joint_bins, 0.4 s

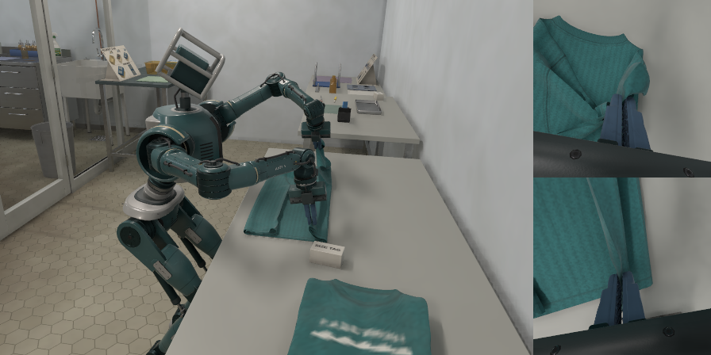R joints 95 42 -92 97 85 -83 -40, 527 -187 854, 21 2 -98, 97 9 21, 4. L joints 124 34 -119 97 94 -105 -33, 477 275 958, 5 56 -83, 99 5 10, 4. Torso joints 257. Base. Camera 651 -1377 1468, -21 91 -37, 97 24 3

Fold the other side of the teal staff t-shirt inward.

127 135 127 143 116 136 138 0 128 139 129 152 131 131 176 0 128 128 128 128
